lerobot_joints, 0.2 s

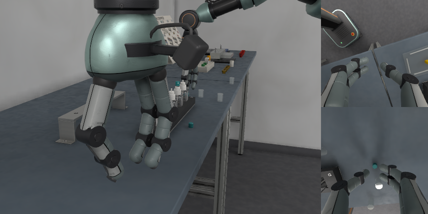R joints -12 48 75 52 -68 98, 330 -562 890, 0 0 -100, -35 -94 0, 22, tips 0 -20 145, 12 19 147, -12 18 146. L joints 2 22 107 23 -108 -120, 421 332 1013, 0 0 -100, 60 80 0, 26, tips 0 22 146, 12 -21 146, -12 -21 147. Torso joints 925. Base. Camera 374 656 1164, 5 -96 -28, -100 -5 0
{"right_j1.pos": -12.2, "right_j2.pos": 48.4, "right_j3.pos": 74.9, "right_j4.pos": 51.7, "right_j5.pos": -68.0, "right_j6.pos": 98.4, "right_grip.pos": 17, "right_thumb_x.pos": 0.0, "right_thumb_y.pos": -20.0, "right_thumb_z.pos": 145.3, "right_index_x.pos": 11.5, "right_index_y.pos": 19.4, "right_index_z.pos": 146.8, "right_middle_x.pos": -11.5, "right_middle_y.pos": 18.4, "right_middle_z.pos": 146.1, "left_j1.pos": 2.1, "left_j2.pos": 21.8, "left_j3.pos": 106.8, "left_j4.pos": 23.0, "left_j5.pos": -107.6, "left_j6.pos": -120.4, "left_grip.pos": 20, "left_thumb_x.pos": 0.0, "left_thumb_y.pos": 21.8, "left_thumb_z.pos": 145.5, "left_index_x.pos": 11.5, "left_index_y.pos": -21.3, "left_index_z.pos": 146.1, "left_middle_x.pos": -11.5, "left_middle_y.pos": -20.8, "left_middle_z.pos": 146.9, "t1.pos": 925.1, "forward.pos": 0.0, "left.pos": 0.0, "turn_left.pos": 0.0}

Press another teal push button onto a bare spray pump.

{"right_j1.pos": -11.2, "right_j2.pos": 46.8, "right_j3.pos": 72.7, "right_j4.pos": 50.5, "right_j5.pos": -67.4, "right_j6.pos": 96.9, "right_grip.pos": 17, "right_thumb_x.pos": 0.0, "right_thumb_y.pos": -19.4, "right_thumb_z.pos": 145.2, "right_index_x.pos": 11.5, "right_index_y.pos": 19.0, "right_index_z.pos": 146.5, "right_middle_x.pos": -11.5, "right_middle_y.pos": 18.2, "right_middle_z.pos": 146.3, "left_j1.pos": 2.1, "left_j2.pos": 21.8, "left_j3.pos": 106.8, "left_j4.pos": 23.0, "left_j5.pos": -107.6, "left_j6.pos": -120.4, "left_grip.pos": 21, "left_thumb_x.pos": 0.0, "left_thumb_y.pos": 22.4, "left_thumb_z.pos": 145.4, "left_index_x.pos": 11.5, "left_index_y.pos": -21.4, "left_index_z.pos": 146.0, "left_middle_x.pos": -11.5, "left_middle_y.pos": -21.4, "left_middle_z.pos": 146.9, "t1.pos": 925.1, "forward.pos": 0.0, "left.pos": -0.1, "turn_left.pos": 0.0}
